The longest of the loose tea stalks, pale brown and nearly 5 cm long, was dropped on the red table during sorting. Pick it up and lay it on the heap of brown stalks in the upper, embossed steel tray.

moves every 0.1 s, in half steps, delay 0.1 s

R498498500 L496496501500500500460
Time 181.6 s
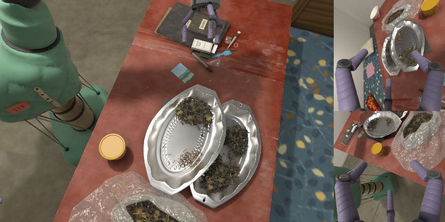C569 R404636229567564538551497414102e323538258 L526618346500554416408533521102e460528392

L490500500504500497460
L480506500509498492460
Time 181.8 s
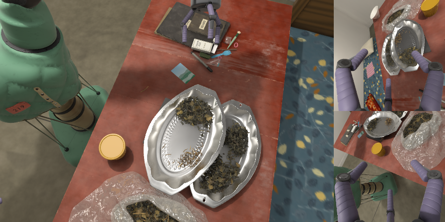C569 R404636229567564538551497414102e323538258 L526618346500554416408533521102e460528392

R496496503 L465516501515496485460
L453524501520496478460
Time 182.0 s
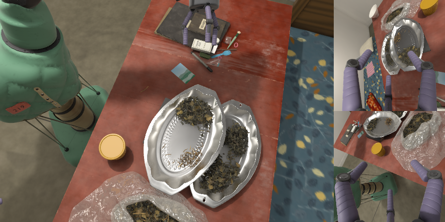C569 R404636229567564538551497414102e323538258 L525619346501556417409534522079e459527392

L441532502527496474474
L433542501533496471500
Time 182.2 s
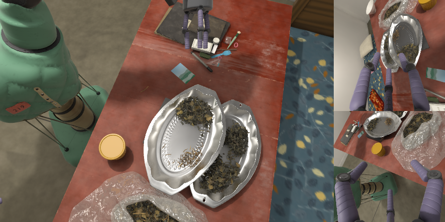C569 R404636229567564538551497414102e323538258 L521622346506560421411539522044e455524391

L427548501537498472500
L425556503539498472500
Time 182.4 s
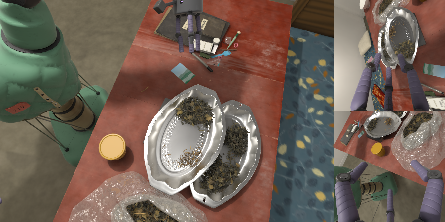C569 R404636229567564538551497414102e323538258 L516625346513567427414544525044e450521390

L423562501540500474500
L421568502542502477500
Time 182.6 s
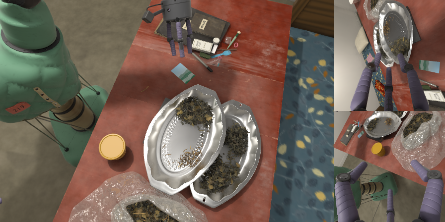C569 R404636229567564538551497414102e323538258 L510630346519573434418548530044e445518389

L419576502543504481500
L419582502543506483500
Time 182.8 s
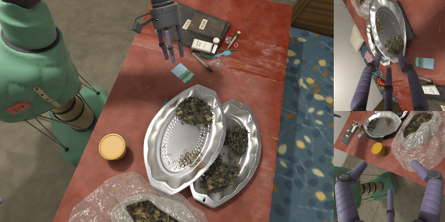C569 R404636229567564538551497414102e323538258 L503636346524579443421550536044e440517388

L421590502544506487500
L425596501545508493500
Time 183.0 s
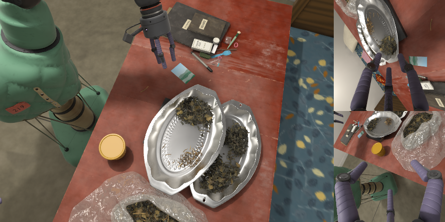C569 R404636229567564538551497414102e323538258 L497643346527584452424549543044e437517387

L429604502545510499500
L433608503542514506500
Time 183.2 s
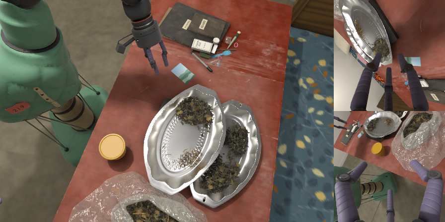C569 R404636229567564538551497414102e323538258 L491652346528589463426545551044e435520386

L441612502539514510500
L447614499538516517500
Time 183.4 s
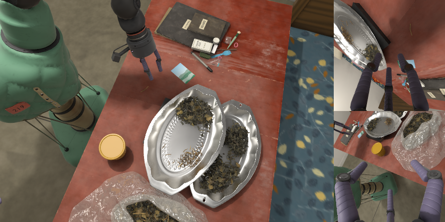C569 R404636229567564538551497414102e323538258 L486661346525593473428537559044e437524384

L456610497535514519500
L465600499531514522500
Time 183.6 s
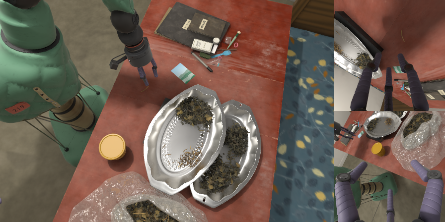C569 R404636229567564538551497414102e323538258 L482671346520596482429527565044e443530381

L474586501525512521500
L480570502521510522500
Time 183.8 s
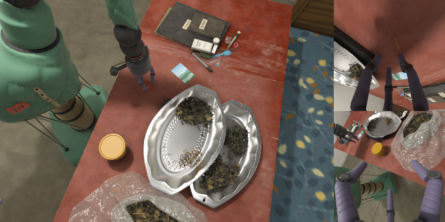C569 R404636229567564538551497414102e323538258 L479679346513599490430516570044e453535377

L486556501516506519500
L492542500511502516500
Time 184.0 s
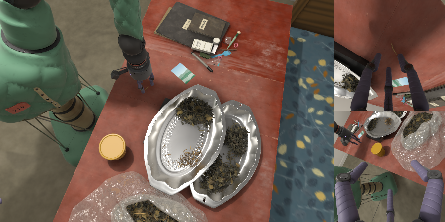C569 R404636229567564538551497414102e323538258 L478685346506600495431508572044e462539373

L494528501508500511500
hold
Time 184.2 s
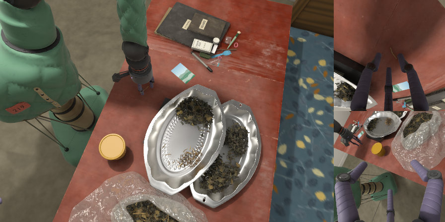C569 R404636229567564538551497414102e323538258 L477689346502600499432502573044e469543370

hold
hold
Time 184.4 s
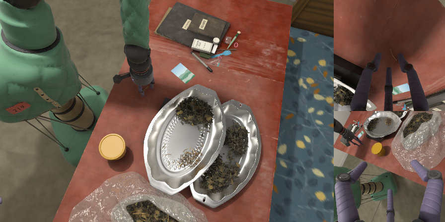C569 R404636229567564538551497414102e323538258 L477690346500600500432500573044e472544369

hold
hold
hold
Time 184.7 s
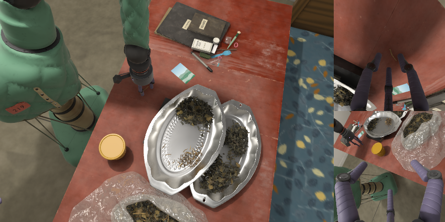C569 R404636229567564538551497414102e323538258 L477690346500600500432500573044e472545368

hold
L496494503
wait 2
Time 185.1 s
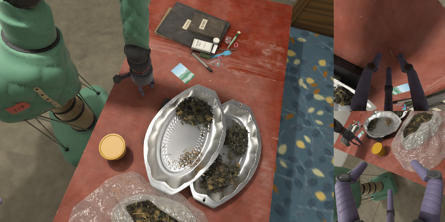C569 R404636229567564538551497414102e323538258 L477690346500600500432500573044e472544368

hold
L498498500
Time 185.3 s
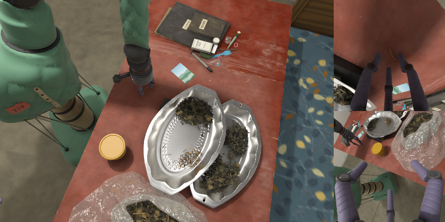C569 R404636229567564538551497414102e323538258 L477690346500600500432500573044e471544369

L496506501
L494516501
L493522504
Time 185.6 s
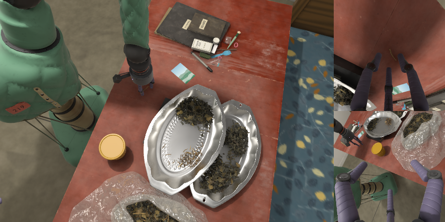C569 R404636229567564538551497414102e323538258 L477690346500600500431500573044e471544369

L493524504
L493522504
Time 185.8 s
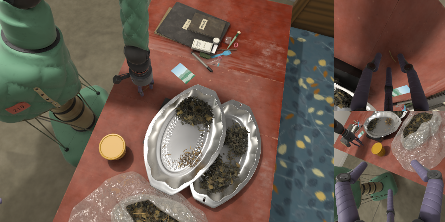C569 R404636229567564538551497414102e323538258 L476692346500600500431500573044e472546368

L496520503
L498516502500502500500
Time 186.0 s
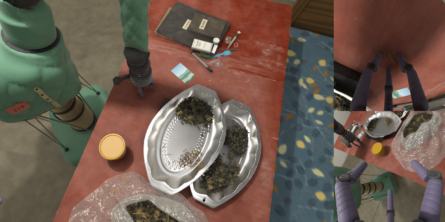C569 R404636229567564538551497414102e323538258 L476694346500600500431500573044e472548368

L498514502
hold
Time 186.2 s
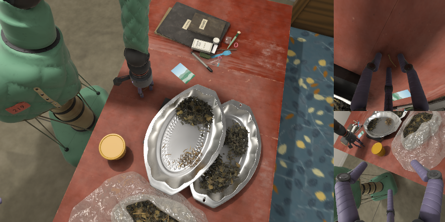C569 R404636229567564538551497414102e323538258 L476696347500600500432500573044e472550368

L496510501
hold
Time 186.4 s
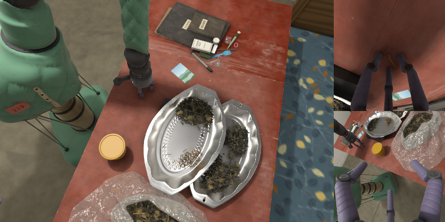C569 R404636229567564538551497414102e323538258 L476696347500600500432500573044e473550368

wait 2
L496510501500500500490
L496510501500500500490
L496510501500500500490
hold
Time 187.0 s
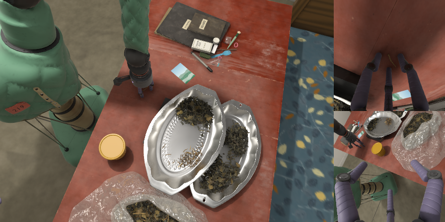C569 R404636229567564538551497414102e323538258 L476696347500600500432500573044e473550368

hold
L498510500500500500460
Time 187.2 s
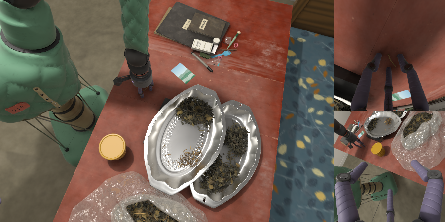C569 R404636229567564538551497414102e323538258 L476696347500600500432500573040e473550368

hold
hold
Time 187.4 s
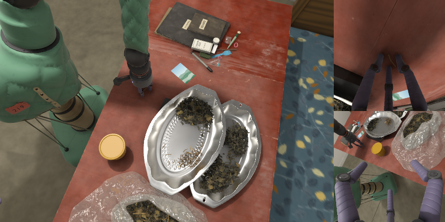C569 R404636229567564538551497414102e323538258 L476696347500600500432500573029e473550368

hold
L500498502
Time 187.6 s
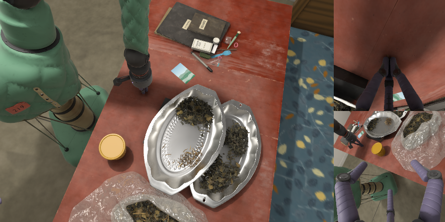C569 R404636229567564538551497414102e323538258 L476696346500600500432500573005e472550368

hold
hold
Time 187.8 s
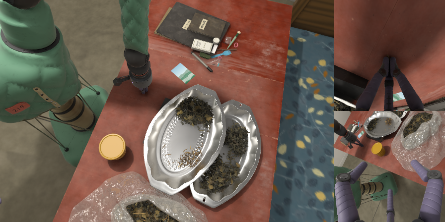C569 R404636229567564538551497414102e323538258 L476696347500600500432500573004e473550368

hold
hold
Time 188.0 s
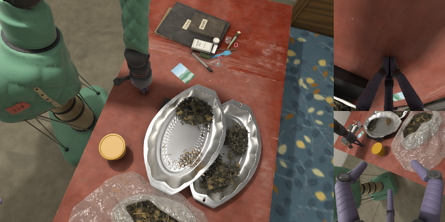C569 R404636229567564538551497414102e323538258 L476696347500600500432500573004e473550368

L498488500
L500476498
L503454493500500498500
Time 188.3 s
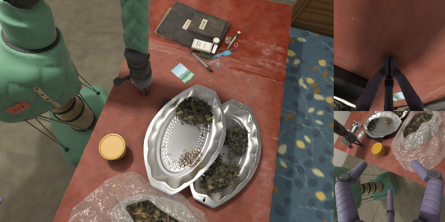C569 R404636229567564538551497414102e323538258 L476696347500600500432500573004e473550368

L507434486497500496500
L513416473494500491500
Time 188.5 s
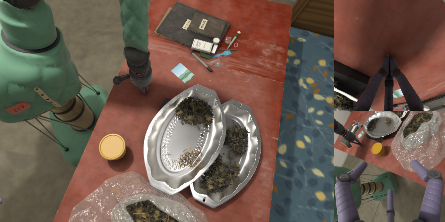C569 R404636229567564538551497414102e323538258 L476692346501600500432500573004e472548368

L522406459488500482500
L532408445485500475500
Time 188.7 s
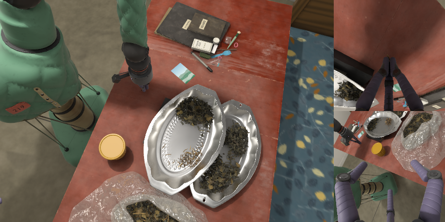C569 R404636229567564538551497414102e323538258 L478685344503600498432504573004e470542369

L539416433479500468500
L549430419479500466500
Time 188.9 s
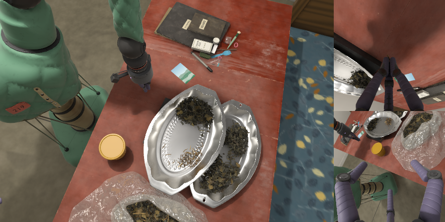C569 R404636229567564538551497414102e323538258 L481678339511599494432512573004e464536369

L555440407479500466500
L560454396482500473500
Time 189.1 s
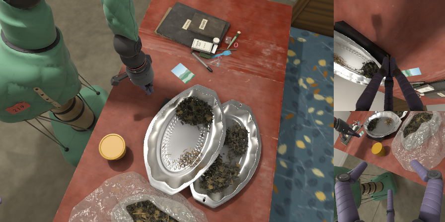C569 R404636229567564538551497414102e323538258 L485672332521597488434523572004e456533370

L563464389486500480500
L569476386489500488500
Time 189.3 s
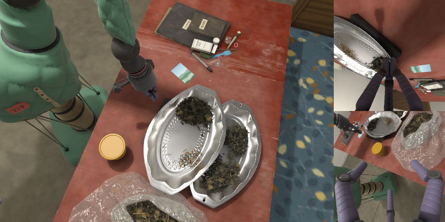C569 R404636229567564538551497414102e323538258 L490668323528594483436531570004e452533369

L571488386
L572502383495500497500
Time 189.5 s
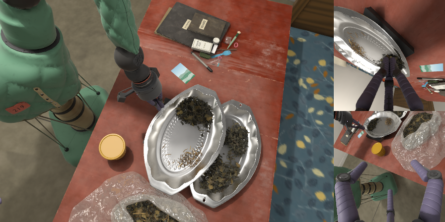C569 R404636229567564538551497414102e323538258 L495667314531593481437535569004e454534365

L570514384496502499500
L568524384
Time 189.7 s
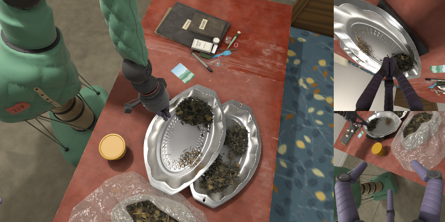C569 R404636229567564538551497414102e323538258 L501667304532593480437536569004e459536359

L567532390496502499500
L562540402496500501500
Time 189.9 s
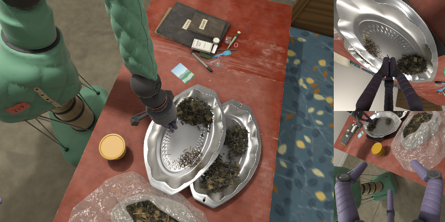C569 R404636229567564538551497414102e323538258 L507670294531593479438536569004e464539352

L556544413496500501500
L545546430496500501500
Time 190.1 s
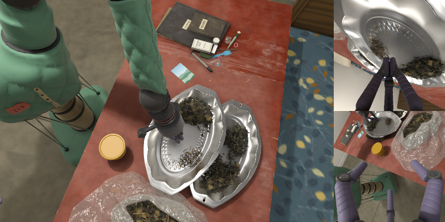C569 R404636229567564538551497414102e323538258 L512673286531593479438537569004e468544346

L536548446496502501500
L525544460
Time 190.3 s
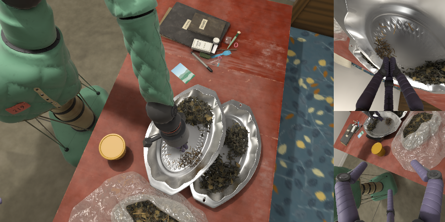C569 R404636229567564538551497414102e323538258 L516677280530593478437537569004e471549341

L517540472
L511530483498500500500
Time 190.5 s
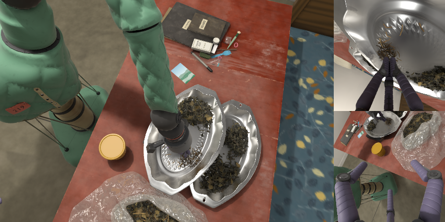C569 R404636229567564538551497414102e323538258 L518681277530593477438537569004e473554338

L506522491
hold
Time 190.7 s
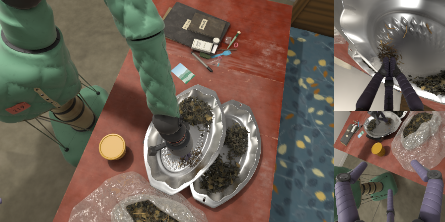C569 R404636229567564538551497414102e323538258 L519684275530593477438537569004e474557336

L500504500
hold
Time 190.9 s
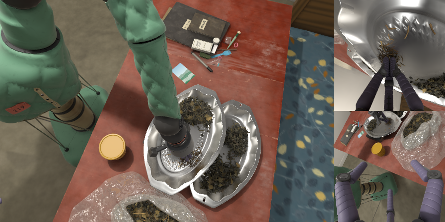C569 R404636229567564538551497414102e323538258 L520685275530593476437537569004e475558335

hold
hold
